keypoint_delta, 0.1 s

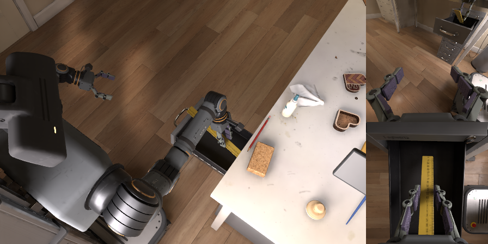R 196 1140 519, 28 94 -21, -60 0 -80, 33. L -293 1162 779, 91 42 -4, 2 -14 -99, 106. Camera 1747, 2 89 46, 100 -2 0

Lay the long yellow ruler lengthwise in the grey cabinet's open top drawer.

R508511492505488458545488510 L500500500500501500500501500
